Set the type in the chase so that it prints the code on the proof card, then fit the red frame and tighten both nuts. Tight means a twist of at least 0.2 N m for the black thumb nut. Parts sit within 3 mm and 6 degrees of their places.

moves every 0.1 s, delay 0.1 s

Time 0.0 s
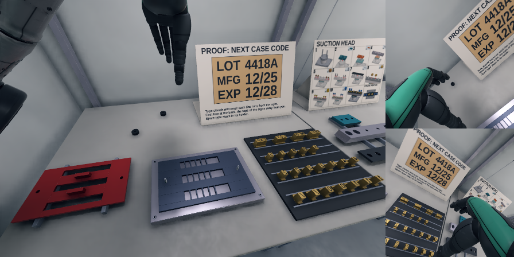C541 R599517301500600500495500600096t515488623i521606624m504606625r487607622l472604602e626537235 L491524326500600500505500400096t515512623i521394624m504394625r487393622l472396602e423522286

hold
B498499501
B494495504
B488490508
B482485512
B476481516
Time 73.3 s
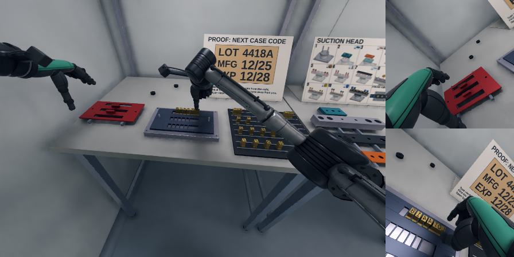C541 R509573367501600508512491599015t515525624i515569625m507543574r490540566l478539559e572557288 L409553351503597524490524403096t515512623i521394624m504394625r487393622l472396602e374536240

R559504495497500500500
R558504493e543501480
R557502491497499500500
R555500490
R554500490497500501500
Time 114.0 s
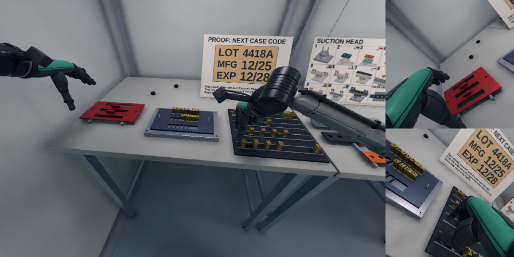C541 R539576331500600500510500599016t515525625i515569626m506544574r490540566l479540559e610550266 L409553351503597524490524403096t515512623i521394624m504394625r487393622l472396602e374536240

R506506496
hold
hold
R500500500
hold
R501502499
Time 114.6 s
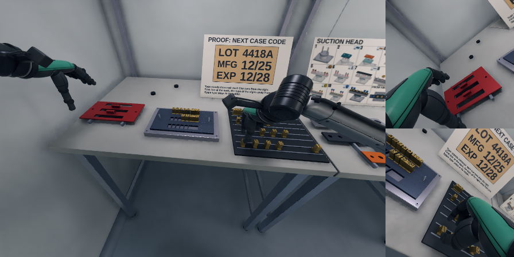C541 R542578330500600500510500599016t515525625i515569626m506544574r490540566l479540559e612550264 L409553351503597524490524403096t515512623i521394624m504394625r487393622l472396602e374536240

R502504498500499500500
R503508497
R502511498
R501512500
R501510500
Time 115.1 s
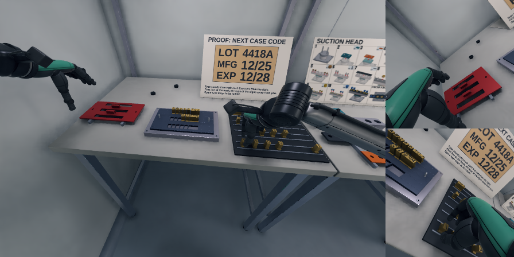C541 R543582329501600500510500600016t515525625i515569626m506544574r490540566l479540559e613551262 L409553351503597524490524403096t515512623i521394624m504394625r487393622l472396602e374536240

R501506499
R500502499
hold
hold
R500500500t500506500i501492500
hold
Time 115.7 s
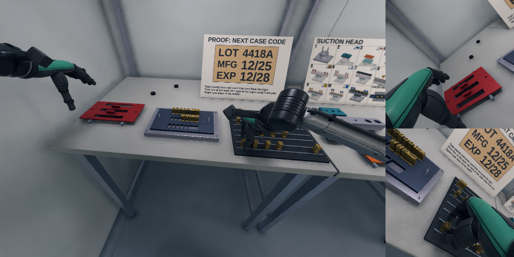C541 R543584329501600500510500600015t515526625i515567626m506544574r490540566l479540559e613551261 L409553351503597524490524403096t515512623i521394624m504394625r487393622l472396602e374536240

Ri501492500
Rt500505500i501492500
Rt500505500i501493500
Rt500505500i501492499
Rt500503499i501493498
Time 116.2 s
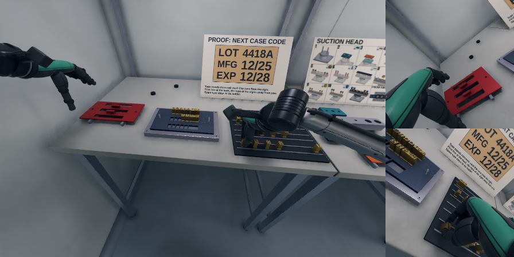C541 R543584329500600500510500600004t515532625i516558627m506544574r490540566l479540559e613551261 L409553351503597524490524403096t515512623i521394624m504394625r487393622l472396602e374536240

Rt500509497i501488496m500500498r500501498l500500499
Rt501514495i502484494m500500497r500500497l500500497
Rt502516495i503484494m500500497
R500496499t501515495m500500497r500500497
R500489499m500500497r500500497l501501498
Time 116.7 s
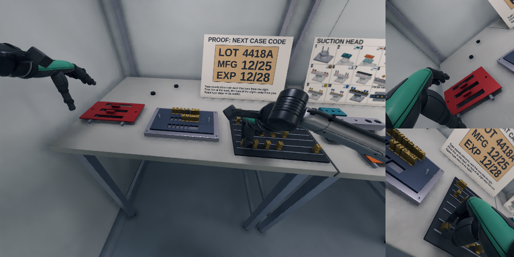C541 R543584329501600500510500600002t515533624i517557626m506544571r490540563l479540557e613551261 L409553351503597524490524403096t515512623i521394624m504394625r487393622l472396602e374536240

R499479499i502484493m500500497l501501498
R497471499t502514495m500500497r500500497l501501498
R487470506m500500497l500500498
R471475517m500500497r500501497l500500498e473498534
R457483524500500500500
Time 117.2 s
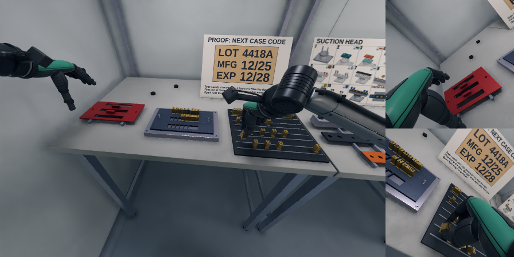C541 R537572332500600500510500600002t514533624i517556626m506544566r490540559l479541553e607549269 L409553351503597524490524403096t515512623i521394624m504394625r487393622l472396602e374536241

R450489526500501500500t503515496i502485495m500500497r500501498l500501498
R449494526
R450497525
R451499526501501500500t503515495i502484494m500501499r500501499
R450500527e452493523
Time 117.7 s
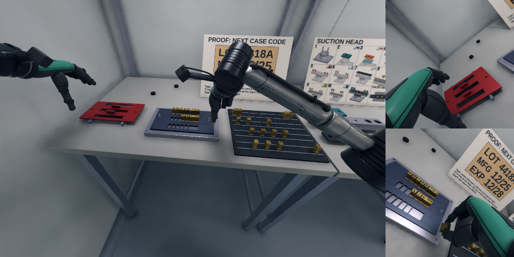C541 R512569345501600499511501599002t515533624i517556626m506544563r490541557l478542551e583549287 L409553351503597524490524403096t515512623i521394624m504394625r487393622l472396602e374536240

R450501527e452491519
R452502525e453492514
R457503522501501501500e456493509
R464505519
R475509515
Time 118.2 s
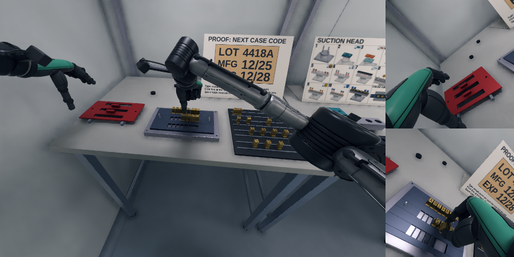C541 R489570357501600499512501599003t515533624i517557626m506545562r490542556l478542551e559545294 L409553351503597524490524403096t515512623i521394624m504394625r487393622l472396602e375536240

R487516509
R497519504
R500515501
R501508501
R500503500t503514496r499501499
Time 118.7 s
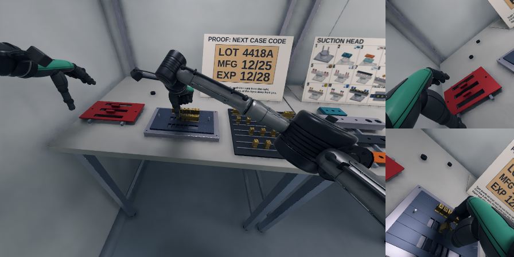C541 R485577359500600499512501599003t515533624i517557626m506545562r490542556l478542551e555547294 L409553351503597524490524403096t515512623i521394624m504394625r487393622l472396602e374536240

hold
hold
hold
R503501501501502500500t503515495
R505502503501504500500
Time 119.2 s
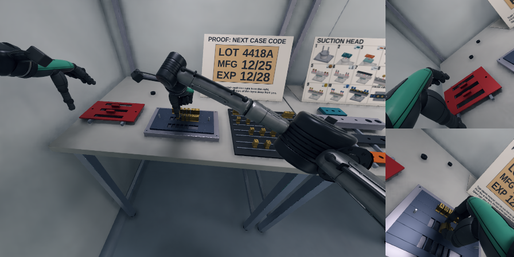C541 R486577360500600500513500599003t516533624i517556626m506545562r489543556l478542551e556547294 L409553351503597524490524403096t515512623i521394624m504394625r487393622l472396602e374536240

R504502502500504500500
R502502501
R500504500
R500506500
R500507500
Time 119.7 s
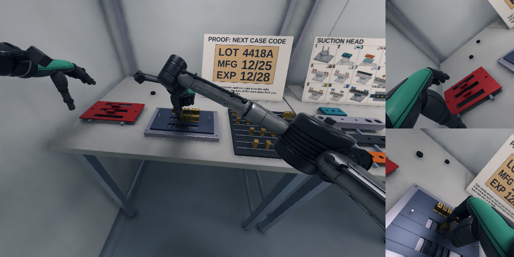C541 R487579360500600500516500599003t516533624i517556626m506545562r489543556l478542551e556548293 L409553351503597524490524403096t515512623i521394624m504394625r487393622l472396602e374536240

R501506500
R501504501
hold
hold
R501501500
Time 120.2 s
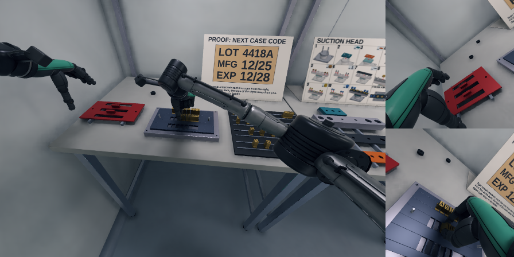C541 R487581361500600500516500599003t516532624i517556626m506545562r489543556l478542551e556549293 L409553351503597524490524403096t515512623i521394624m504394625r487393622l472396602e374536240

hold
Rt503511497i501489496
Rt501504499i500496499
R500500500t500499500i500501500
Rt500499500
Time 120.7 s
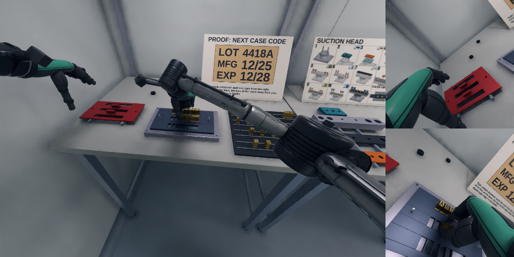C541 R487581360500600500516500599005t516531625i517556626m506545562r489543556l478542551e556549293 L409553351503597524490524403096t515512623i521394624m504394625r487393622l472396602e374536240

Rt500499500i500502500
Rt500498500i500502500
Rt500495500i499507500m500500502r500499501l500499501
Rt499491499i498511499r501497503l500499504
Rt499494499m500499507r500498506l500499503
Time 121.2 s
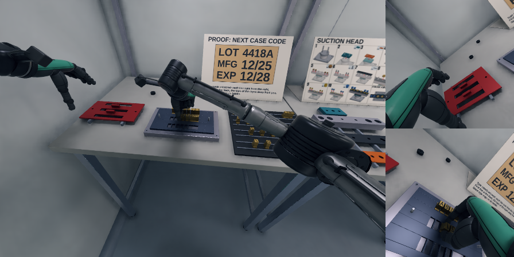C541 R487581360500600500516500599014t516525625i517563626m506545564r490541557l478541552e556549293 L409553351503597524490524403096t515512623i521394624m504394625r487393622l472396602e374536240

Rt499499500m500499504r500499504l501499505
Rt499503500i499502500m500499507r500500503l501499504
Rm500500505r500501504l501499504
R500498501t500502500m500500505
R501492501r500501503
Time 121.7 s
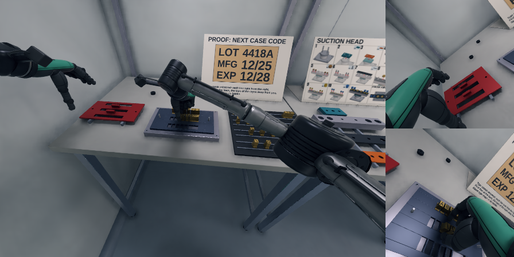C541 R487581361500600500516500599016t515525624i515568625m506544573r490541564l479539559e556549293 L409553351503597524490524403096t515512623i521394624m504394625r487393622l472396602e374536240

R502486500r500500502l500500501
R508479498
R517476496500499500500e516490501
R533484492e533496498
R546495487500499500500e546504493
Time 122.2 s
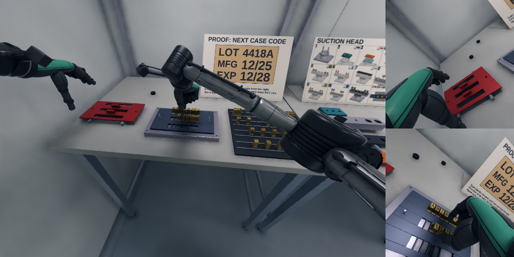C541 R494572359500600501516499599016t515526624i515569625m506544574r490541566l478539560e563546293 L409553351503597524490524403096t515512623i521394624m504394625r487393622l472396602e375536240

R554504485499498500500e553510487
R555506485e553509482
R555505485499498500500
R555503486
R557503486499498500500
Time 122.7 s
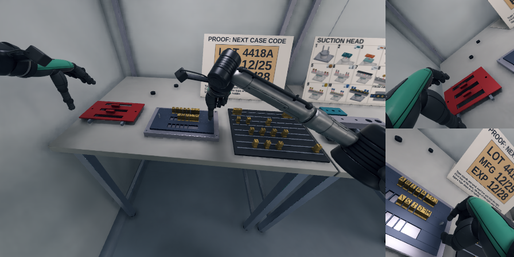C541 R521574352500600500513500599016t515526624i515569625m506544574r490541566l478539560e589550284 L409553350503597524490524403096t515512623i521394624m504394625r487393622l472396602e374536240

R557504487
R555504487e542495467
R549504489500499499500
R541503490
R533504491499499500500
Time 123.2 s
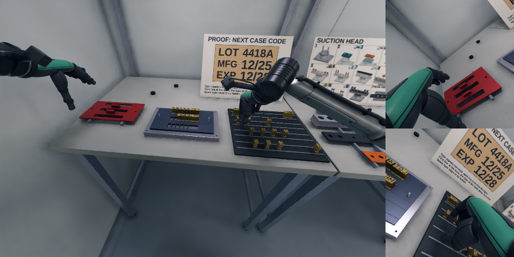C541 R547576346500600501511499599016t515526624i515569625m506544574r490541566l478539560e609549268 L409553351503597524490524403096t515512623i521394624m504394625r487393622l472396602e374536240

R522505494
R512506497
R505504499
hold
hold
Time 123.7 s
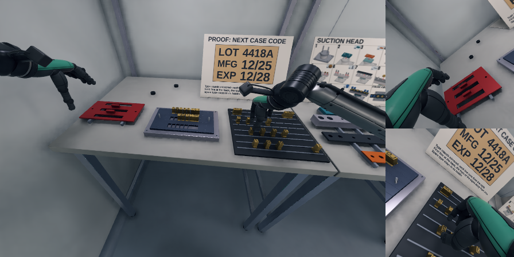C541 R554578344500600500510500599016t515526624i515569625m506544574r490541566l478539560e613548263 L409553350503597524490524403096t515512623i521394624m504394625r487393622l472396602e374536240

hold
R500506499
R501513498
R501515498500499500500
R500511499
R500506499
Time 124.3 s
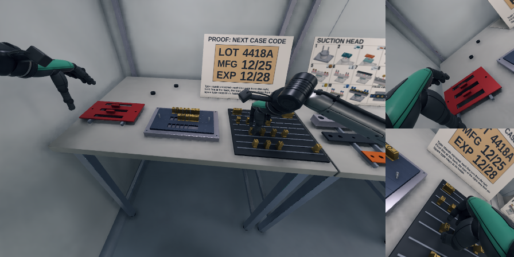C541 R554583344500600500509500600016t515526624i515569625m506544574r490541566l478539560e614549261 L409553350503597524490524403096t515512623i521394624m504394625r487393622l472396602e374536240

hold
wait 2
Rt500504500i500495500
hold
Rt500504500i500495500
Rt500504500i500495500
